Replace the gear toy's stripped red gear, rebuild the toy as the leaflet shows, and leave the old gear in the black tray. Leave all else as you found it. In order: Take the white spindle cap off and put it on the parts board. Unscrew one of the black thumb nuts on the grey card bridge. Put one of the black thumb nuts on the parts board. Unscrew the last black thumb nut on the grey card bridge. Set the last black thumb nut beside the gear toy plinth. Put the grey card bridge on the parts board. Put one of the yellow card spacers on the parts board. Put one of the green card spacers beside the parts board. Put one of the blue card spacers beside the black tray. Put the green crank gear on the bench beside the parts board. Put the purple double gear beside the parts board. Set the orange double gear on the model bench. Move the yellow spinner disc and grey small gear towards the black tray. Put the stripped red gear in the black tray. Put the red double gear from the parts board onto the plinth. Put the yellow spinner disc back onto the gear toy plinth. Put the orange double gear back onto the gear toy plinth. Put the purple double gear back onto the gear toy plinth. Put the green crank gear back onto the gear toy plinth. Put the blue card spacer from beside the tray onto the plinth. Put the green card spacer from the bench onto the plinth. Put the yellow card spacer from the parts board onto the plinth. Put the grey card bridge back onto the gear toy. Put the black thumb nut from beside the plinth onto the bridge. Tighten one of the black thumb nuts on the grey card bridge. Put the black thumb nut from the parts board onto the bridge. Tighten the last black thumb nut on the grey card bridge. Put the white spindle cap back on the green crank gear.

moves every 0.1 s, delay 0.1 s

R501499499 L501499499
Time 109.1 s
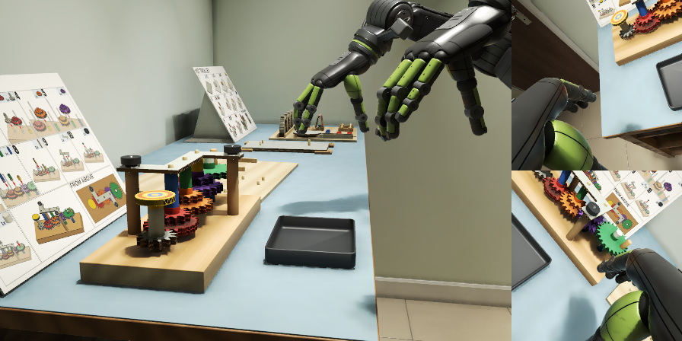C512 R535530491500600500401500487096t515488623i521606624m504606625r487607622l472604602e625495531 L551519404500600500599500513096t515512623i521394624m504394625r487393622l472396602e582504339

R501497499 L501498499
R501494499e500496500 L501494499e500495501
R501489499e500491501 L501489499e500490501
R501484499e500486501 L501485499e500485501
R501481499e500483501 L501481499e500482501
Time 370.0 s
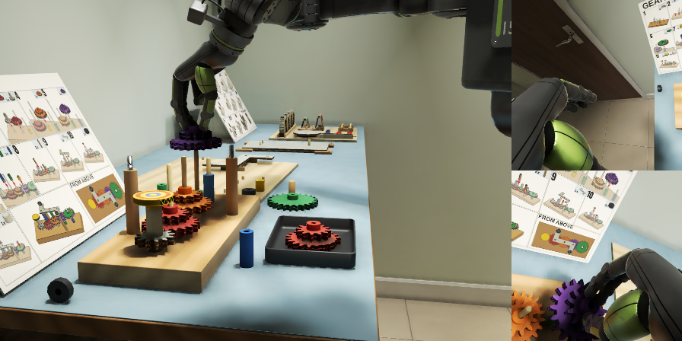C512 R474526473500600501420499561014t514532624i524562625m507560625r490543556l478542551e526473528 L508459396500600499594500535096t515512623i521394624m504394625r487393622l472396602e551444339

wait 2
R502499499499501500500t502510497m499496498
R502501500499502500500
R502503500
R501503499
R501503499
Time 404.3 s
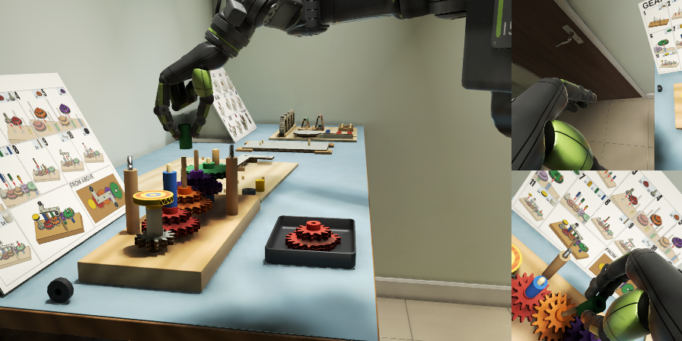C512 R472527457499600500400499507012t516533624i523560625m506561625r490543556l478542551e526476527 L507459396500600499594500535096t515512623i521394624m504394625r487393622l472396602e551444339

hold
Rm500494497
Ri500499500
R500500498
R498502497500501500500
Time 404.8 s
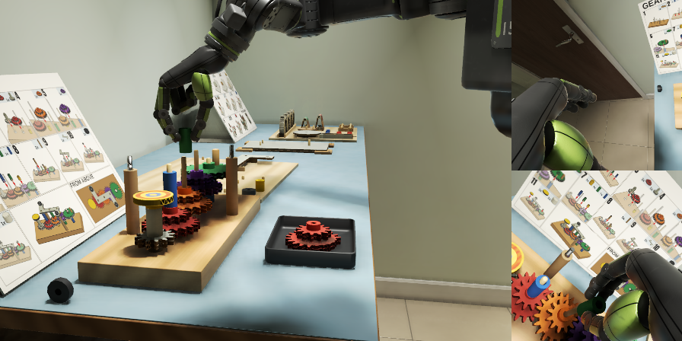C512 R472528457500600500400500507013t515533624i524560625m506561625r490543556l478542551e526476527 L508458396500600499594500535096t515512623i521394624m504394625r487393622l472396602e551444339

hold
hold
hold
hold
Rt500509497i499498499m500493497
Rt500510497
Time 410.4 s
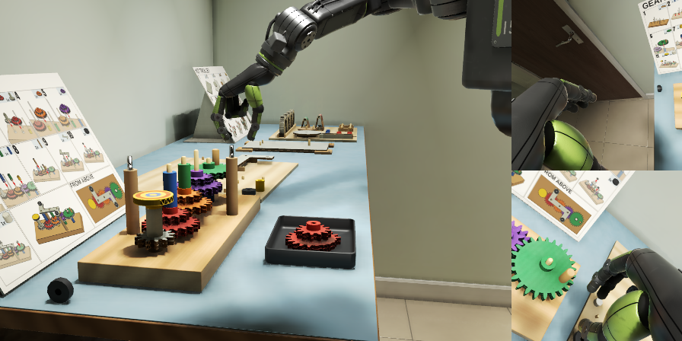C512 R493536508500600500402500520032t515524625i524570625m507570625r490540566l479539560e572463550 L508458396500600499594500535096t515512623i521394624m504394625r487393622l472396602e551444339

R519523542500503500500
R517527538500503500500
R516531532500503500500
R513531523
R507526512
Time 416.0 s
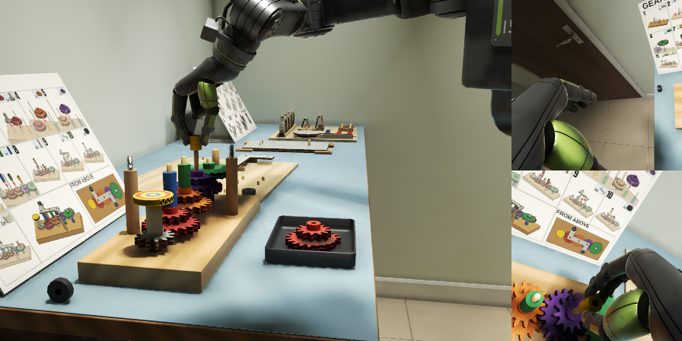C512 R475532472500600500413500549012t515534624i524561625m506561625r490543556l478542551e529476530 L508458396500600499594500535096t515512623i521394624m504394625r487393622l472396602e551444339

R501505499
R502504499
R502503499
R502504498
R502504498
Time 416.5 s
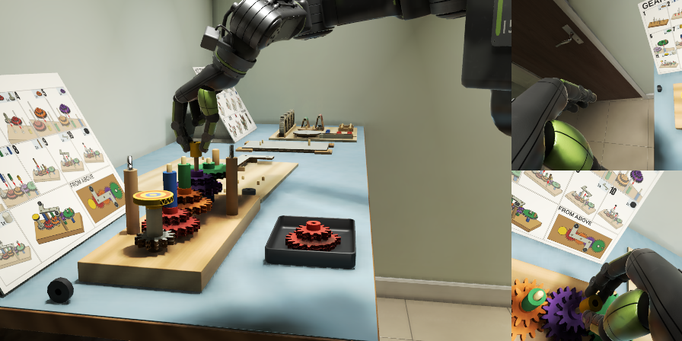C512 R475536472500600500413500549012t515534624i524561625m506561625r490543556l478542551e529477530 L508458396500600499594500535096t515512623i521394624m504394625r487393622l472396602e551444339

R502504498
R502504498
R501504498e498499498
R502504498500500500500e498497499
R502503498e499501499
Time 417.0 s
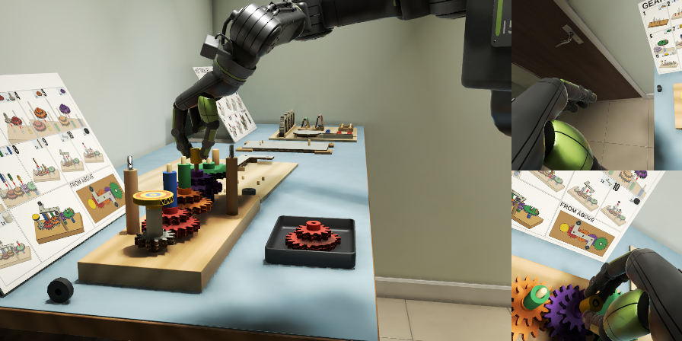C512 R475538472500600500413500549012t514534624i524561625m506561625r490543556l478542551e528477529 L508459396500600499594500535096t515512623i521394624m504394625r487393622l472396602e551444339

R502503499t503512496e500501500
R502504499
R502504499
R502504499
R502502499
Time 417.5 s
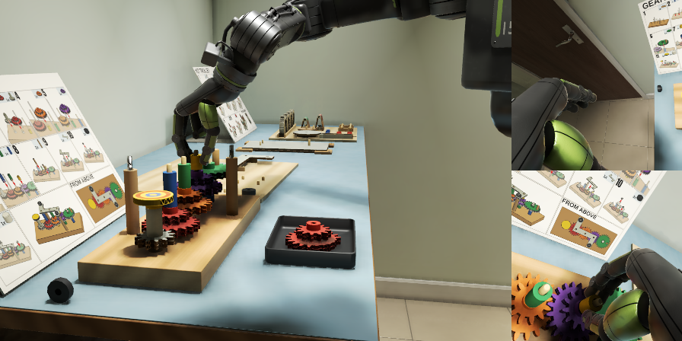C512 R475541472500600500413500549012t515534624i524562625m506561625r490543556l478542551e528478529 L507458396500600499594500535096t515512623i521394624m504394625r487393622l472396602e551444339

hold
hold
Rt502509497i498494498m500496498
Rt501503499i499498499m500499499
R501499499t500499500i500501500m500501500
Rt500497500i501503500m500503500
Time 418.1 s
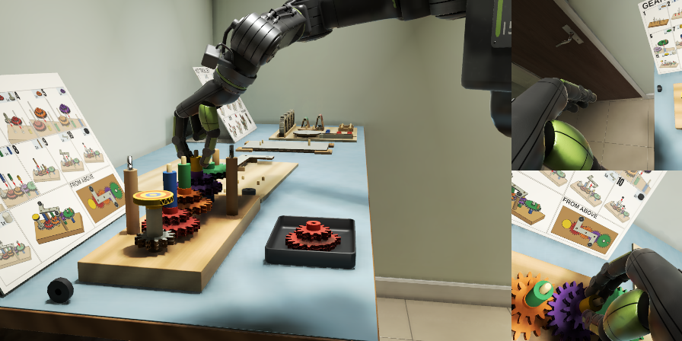C512 R475541472500600500413500549013t515534624i524562625m506561625r490543556l478542551e528478529 L508459396500600499594500535096t515512623i521394624m504394625r487393622l472396602e551444339

Rt500495500i500505500m500505500
Rt500488500i500512500m500512500r500499504l500499504
Ri499508500l500499503
Rm500505500r500498507l501498505
Rr500500504l500500503
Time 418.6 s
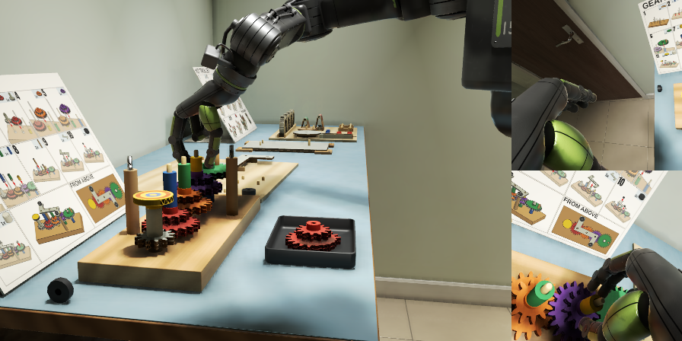C512 R475541472500600500413500549037t515522624i524573625m506574625r490542560l478541554e528478529 L507459396500600499594500535096t515512623i521394624m504394625r487393622l472396602e551444339

Rr500501503l500500503
Rr500500502l500500502
Rr500500502
R502497499l501500501
R502490498r500499501l501500501
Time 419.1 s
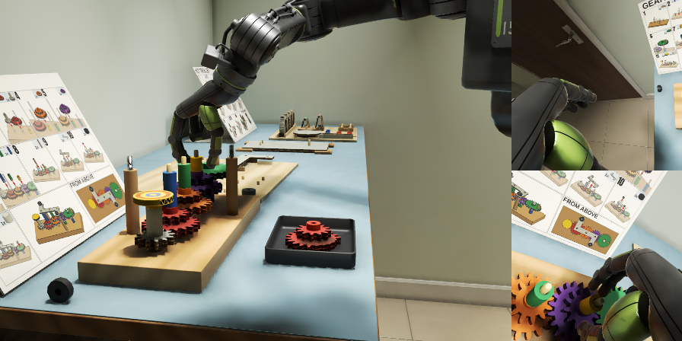C512 R475541472500600500413500549038t515521624i523573625m506573625r490541565l478540558e528478529 L508458396500600499594500535096t515512623i521394624m504394625r487393622l472396602e551444339

R502480498r500499501
R502471500l500499501
R503466503
R508465514500499500500
R514467526
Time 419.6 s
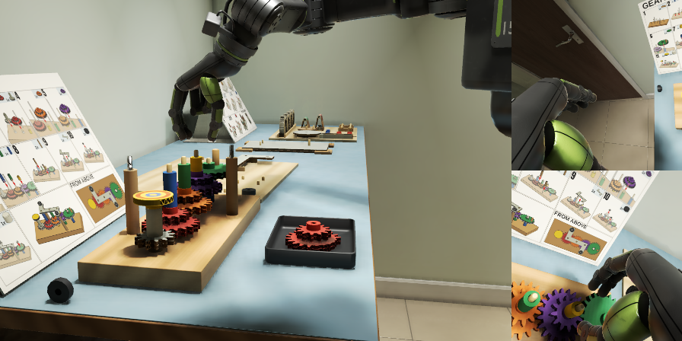C512 R476526475500600500413500549038t515521624i523573625m506573625r490540566l478539559e532474532 L507459396500600499594500535096t515512623i521394624m504394625r487393622l472396602e551444339

R518477539500498500500
R521487546500497500500
R521494549500497500500
R518499549500498500500
R516504550500498500500
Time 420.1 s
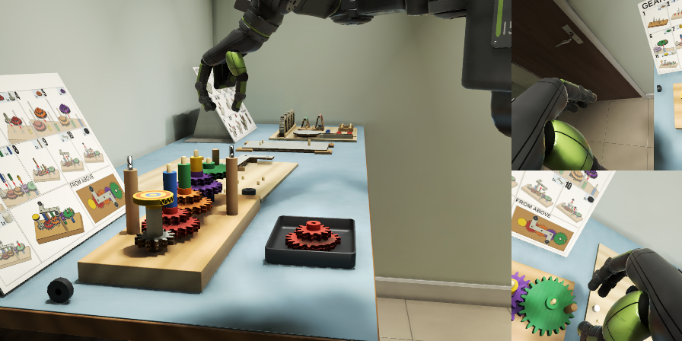C512 R485520497500600500411500545038t515521624i523573625m506573625r490540566l478539559e553469545 L508458396500600499594500535096t515512623i521394624m504394625r487393622l472396602e551444339

R516507552500497500500e556493511
R515508551501497500500
R513509549500497500500
R511511549500497500500
R509512550500498501500
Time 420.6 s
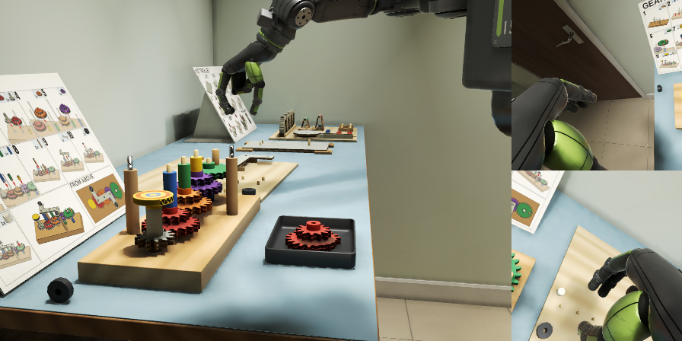C512 R493525525500600500408500540038t515521624i523573625m506573625r490540566l478539559e582465550 L508458396500600499594500535096t515512623i521394624m504394625r487393622l472396602e551444339

R508514550500498500500e522497498
R507514551500498500500e515498498
R505515551500497501500e510500499
R503517552501497501500
R500517551501498500500
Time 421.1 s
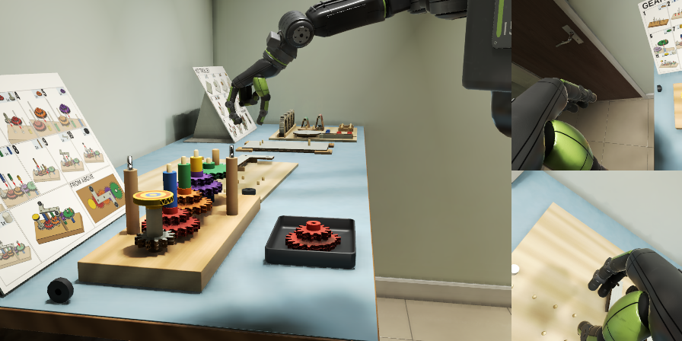C512 R496534553500600499407500535038t515521624i523573625m506573625r490540566l478539559e593462550 L508458396500600499594500535096t515512623i521394624m504394625r487393622l472396602e551444339

R498518550501498500500
R497519549501497501500e485511502
R497520548e481521503
R495520547500498500500e477526501 Le500499502
R494520545500497500500
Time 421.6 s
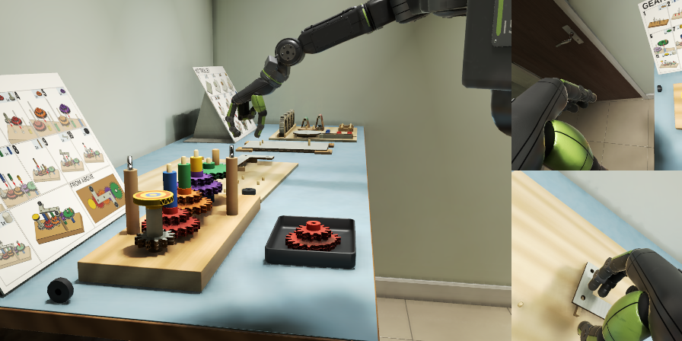C512 R494547584500600499405500531038t515521624i523573625m506573625r490540566l478539559e583470551 L508459396500600499594500535096t515512623i521394624m504394625r487393622l472396602e551444339

R493518539501497500500
R493516532501498500500
R494512523e467512494
R497507512
R500505504
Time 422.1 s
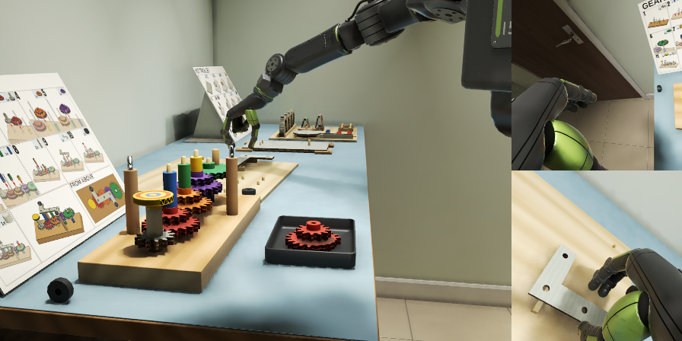C512 R490556600500600499404500528038t515521624i523573625m506573625r490540566l478539559e568479549 L507458396500600499594500535096t515512623i521394624m504394625r487393622l472396602e552444339

R501501503502499501500e497513498
R501499504e502525496
R502505502e500534493
R501509498499501500500e497528492
Re496514496
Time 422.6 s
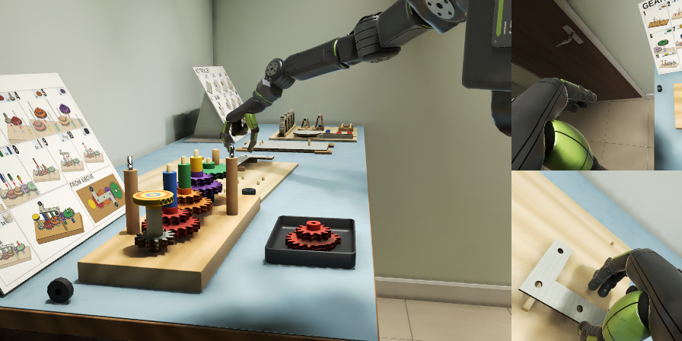C512 R490558602499600500404499528038t515521624i523573625m506573625r490540566l478539559e567488547 L508458396500600499594500535096t515512623i521394624m504394625r487393622l472396602e551444339

hold
hold
hold
hold
hold
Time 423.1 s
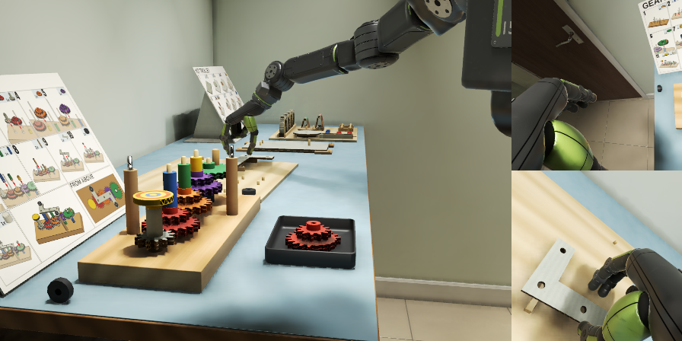C512 R490559601499600500404499528038t515521624i523573625m506573625r490540566l478539559e567492546 L508458396500600499594500535096t515512623i521394624m504394625r487393622l472396602e551444339

R503498498
hold
R502497498
hold
hold
R502505498500499500500t500496500i500504500m500504500
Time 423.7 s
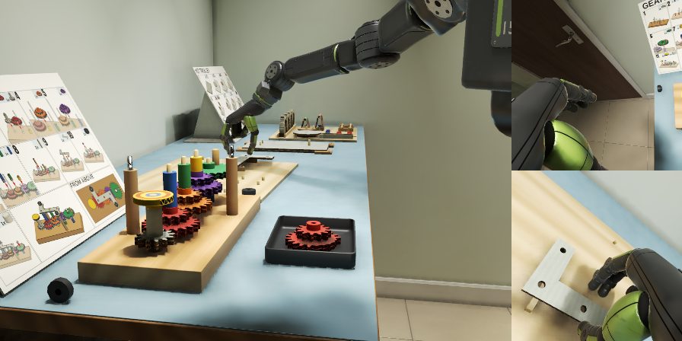C512 R490559601499600500404499528038t515521624i523573625m506573625r490540566l478539559e568492546 L508458396500600499594500535096t515512623i521394624m504394625r487393622l472396602e551444339

R501511499500498500500
R501512499
R501509498
R503505498
R502500498
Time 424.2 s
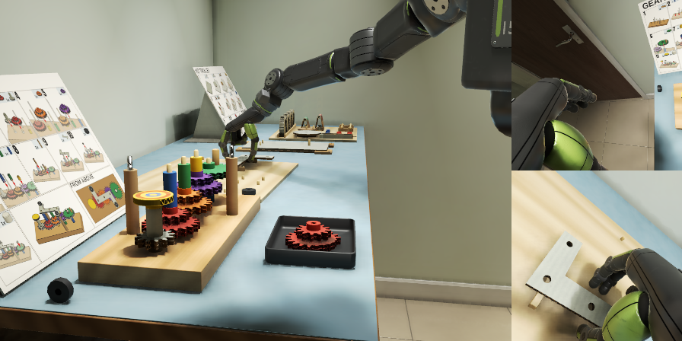C512 R490565601500600500404500526045t515517624i524577625m506577625r490540566l478539559e564496544 L507459396500600499594500535096t515512623i521394624m504394625r487393622l472396602e551444339

hold
hold
Rt500506500i500494500m500495500
Rt500511500i500488500m500489500
Rt500504500i500495500m500495500
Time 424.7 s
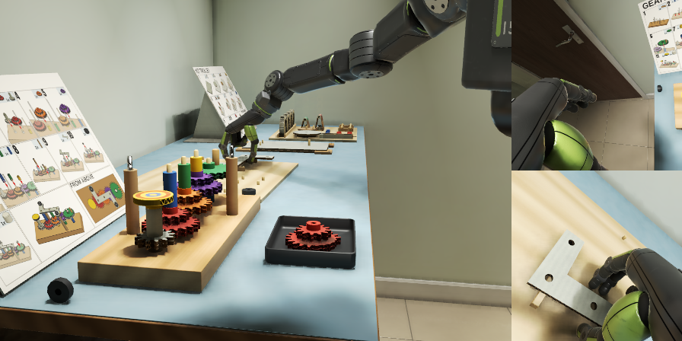C512 R490565601500600500404500526034t515522624i524571625m506572625r490540566l478539559e564497544 L508458396500600499594500535096t515512623i521394624m504394625r487393622l472396602e551444339

Rt500505500i500499500
Rt501512498i499497499m500497499r500500497l501501498
Rt502519495i499491498m500492497
Rm500491497r500500497l501501497
Rt501517495i499489497m499490497r500500497
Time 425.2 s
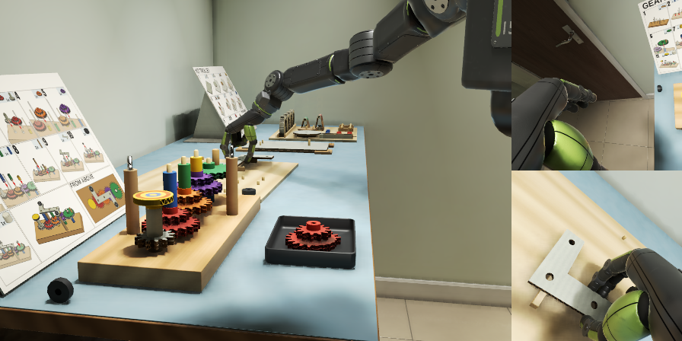C512 R490565601500600500404500526027t515528624i523570625m507570625r490540563l479540557e564497544 L508458396500600499594500535096t515512623i521394624m504394625r487393622l472396602e551444339

R502497498l500500498e499504498
Rr500500497l500500498e499505498
R502497498i499490498l500500498
R502490498r500501497l500501498
R502483496
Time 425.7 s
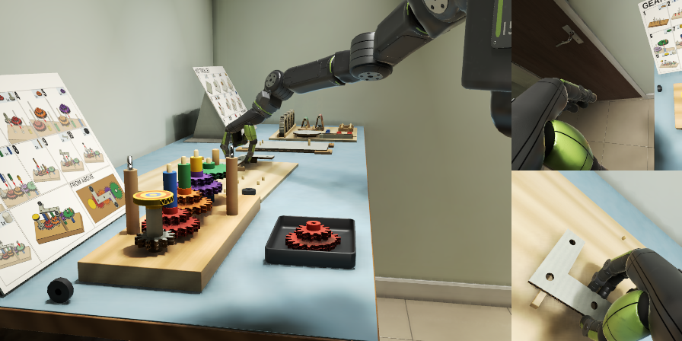C512 R490565601500600500404500527027t515527624i523569625m506569625r490540559l478540554e564498543 L507459396500600499594500535096t515512623i521394624m504394625r487393622l472396602e551444339

R500476487r500501498l500501498
R499473477e525493507
R498473465
R497475456500499500500r500501499l500500499
R495478449
